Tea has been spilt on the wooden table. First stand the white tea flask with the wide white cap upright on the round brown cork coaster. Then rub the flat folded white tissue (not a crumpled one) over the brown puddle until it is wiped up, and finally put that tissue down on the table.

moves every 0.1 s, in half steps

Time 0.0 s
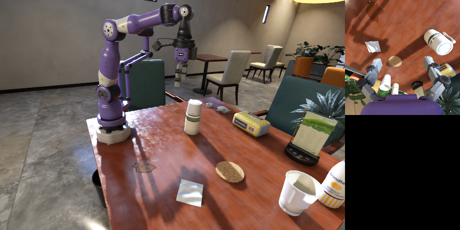C527 R509538388500600500524500597082

hold
R505504511500500496500
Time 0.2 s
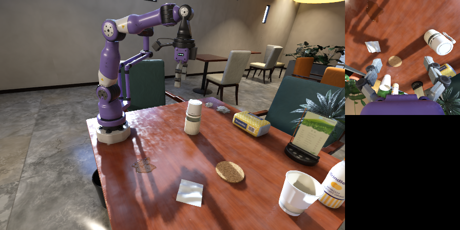C527 R509538389500600500524500597082

R512512529499502492500
R520524550499502488500
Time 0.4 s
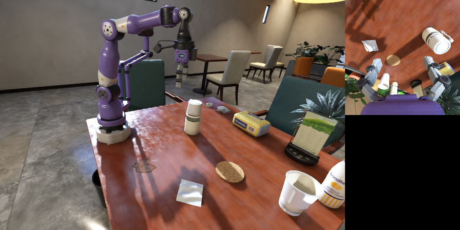C527 R511540393504600499525500597081

R529534573500504482500
R535538586501506478500
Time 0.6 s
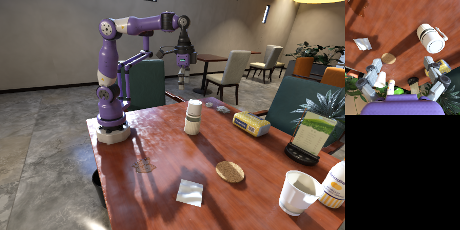C527 R514544401511599499526498596081

R536538596505506475500
R536540596511508474500
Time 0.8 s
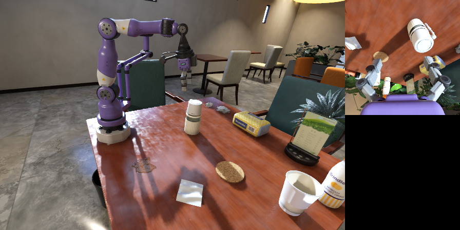C527 R518549412521598500529494596081

R536538592515508476500
R529532575514506480500
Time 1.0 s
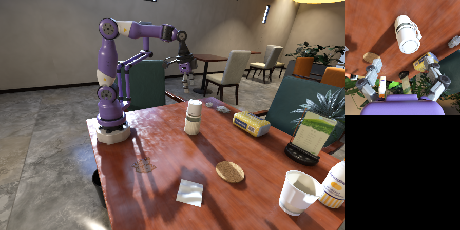C527 R522553421529596504531487594081

R521524554510506487500
R512512533509504493500
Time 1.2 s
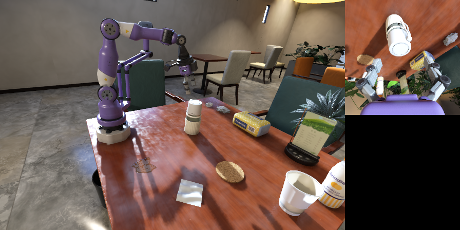C527 R524555426532594506532483593081

R504504514
hold
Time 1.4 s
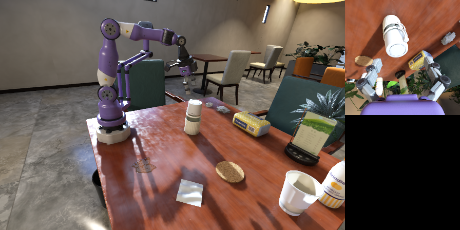C527 R524556427533594507532481593081

hold
R502504498498502500500
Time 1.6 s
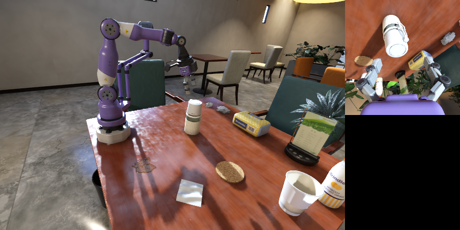C527 R524556427533594507532481593081

R506518497490508501500
R510536497482512502500
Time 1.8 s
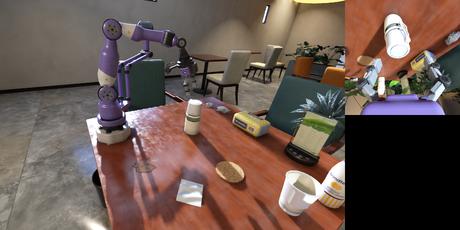C527 R525558427533594501536486592081

R513554494476518503500
R515566492474520503500
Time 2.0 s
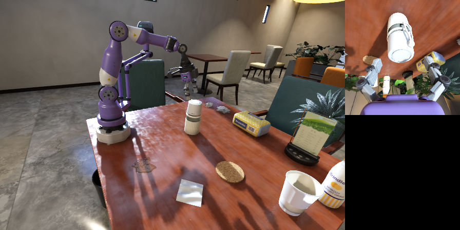C527 R527565426531595490543496590081

R515570490484512500500
R515568492494504499500
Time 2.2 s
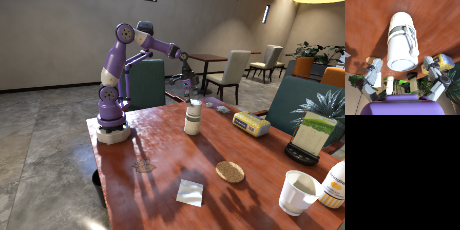C527 R528573425530594484546500589081

R513558492
R509540495
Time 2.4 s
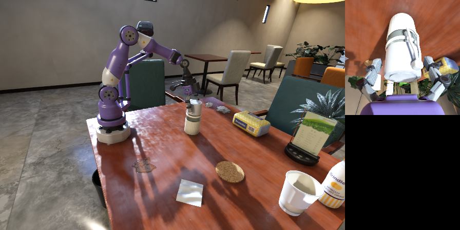C527 R530579424530594484546500589081

R504520498
hold
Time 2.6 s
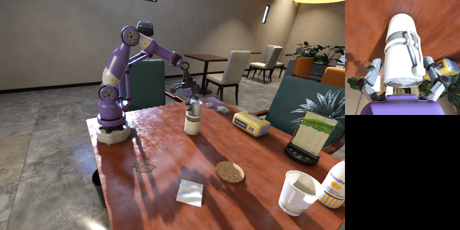C527 R530581424531594484546500589081

hold
R500500500500500500470
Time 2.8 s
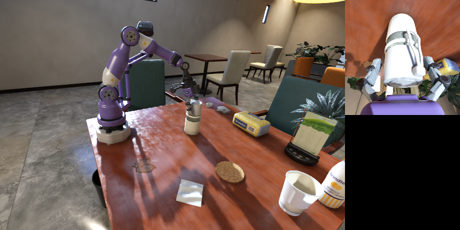C527 R530580424531594484546500589081

hold
hold
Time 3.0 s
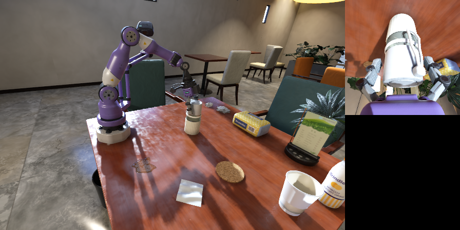C527 R530581424531594484546500589081

hold
hold
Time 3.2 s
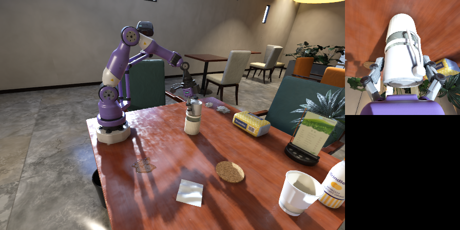C527 R530580424531594484546500589066

hold
hold
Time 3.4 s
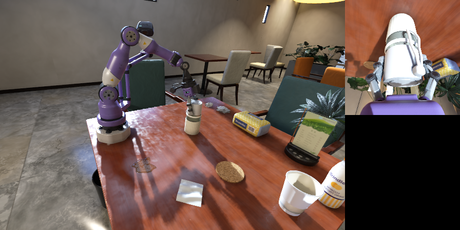C527 R530580424531594484546500589064

hold
hold
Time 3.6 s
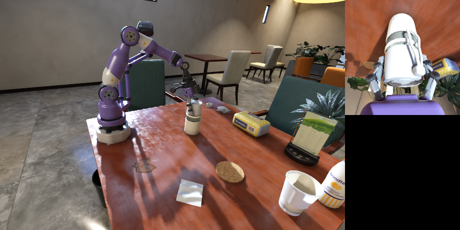C527 R530580424531594484546500589064

hold
R502484498
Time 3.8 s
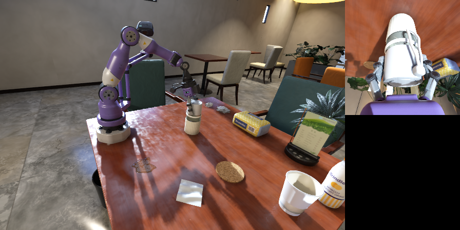C527 R530580424531594484546500589064

R505466489500498502500
R517458462
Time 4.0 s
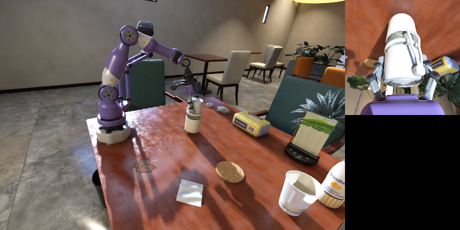C527 R531576422530594484545500589064

R530464434500502500500
R538480415500504500500
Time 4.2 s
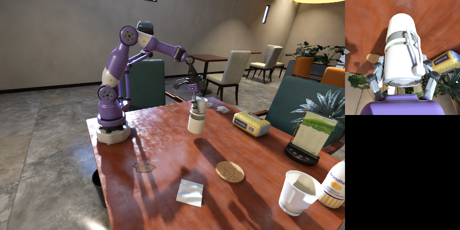C527 R535572414529594485546500589064

R543494406
R543500404500500500500
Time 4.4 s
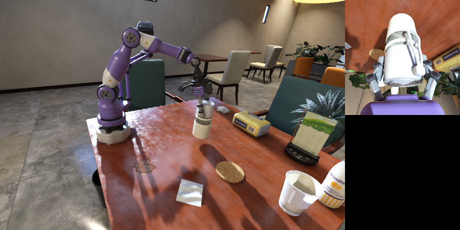C527 R540573403529595485547500588064

R543500404
R543500404500498498500
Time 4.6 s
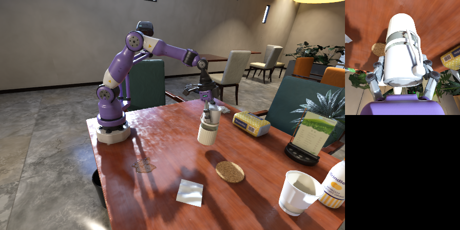C527 R544573392528595485546500589064

R543500404500496498500
R543500404498494498500
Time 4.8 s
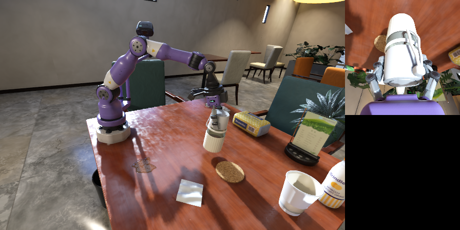C527 R549573382529595486544500590064

R543500406498494496500
R543500410498492496500
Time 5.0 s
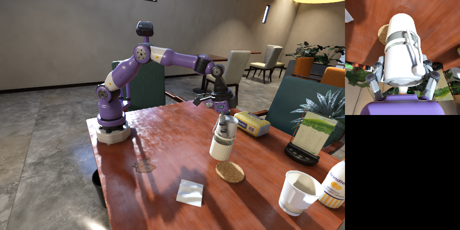C527 R554573371530595487542500591064

R540500416498492496500
R530500434498494496500
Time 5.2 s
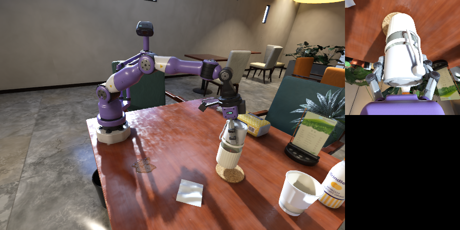C527 R557573362530594487539500592064

R521500455498496496500
R511500478
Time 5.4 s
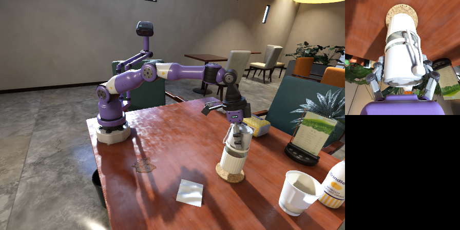C527 R559574359532594487538500592064

R505498493
hold
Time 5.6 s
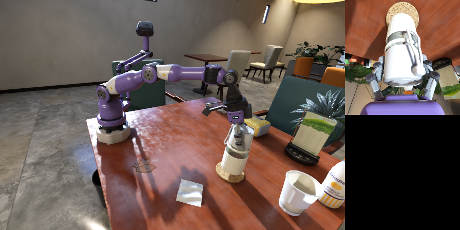C527 R560574358532594487538500592064

hold
R500512502
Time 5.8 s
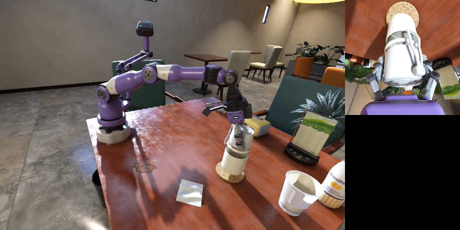C527 R560574358532594487538500592064

R500524502
R500522500
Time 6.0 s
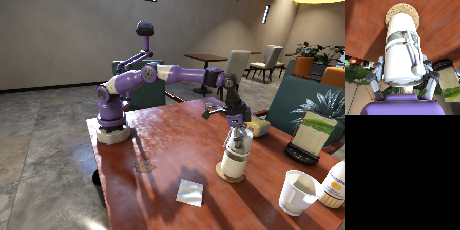C527 R560577358532594487538500592064

R500516500500498500518
R500508500
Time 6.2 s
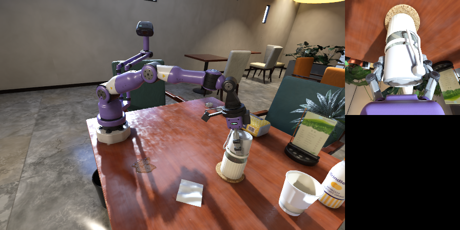C527 R560579358532594487537500593064

hold
hold
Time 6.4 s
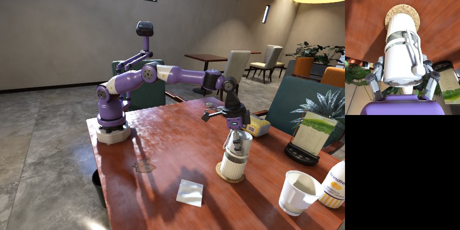C527 R560579358532594487537500593068

hold
hold
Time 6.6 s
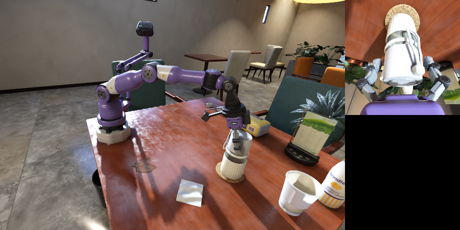C527 R560579358532594487537500593082

hold
hold
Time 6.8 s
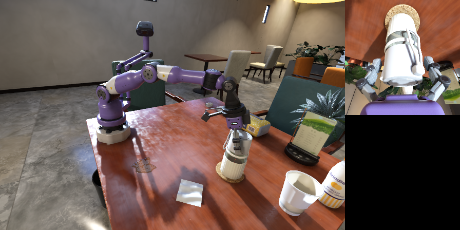C527 R560579358532594487537500593082

R492484503
R487462506500500502500
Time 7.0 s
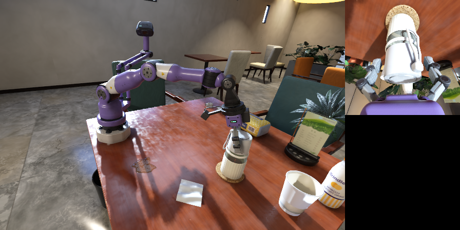C527 R559576359532594487537500593082

R479440509
R469424508502498504500
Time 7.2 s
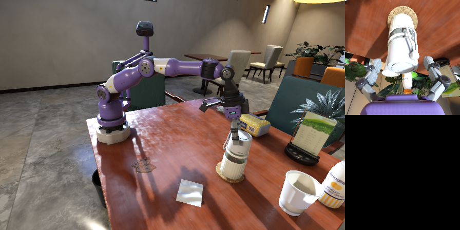C527 R556569360531594487537500593082

R449430492503498508500
R432450474501500510500
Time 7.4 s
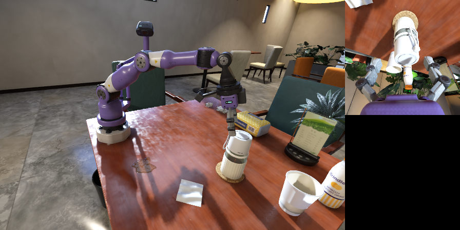C527 R550561358529595488537501593082

R422482459502500514500
R419512450502498518460
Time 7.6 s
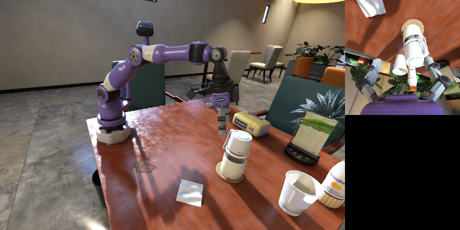C527 R543560354525596489537502593082

R427542447502496520460
R437564449504494520460
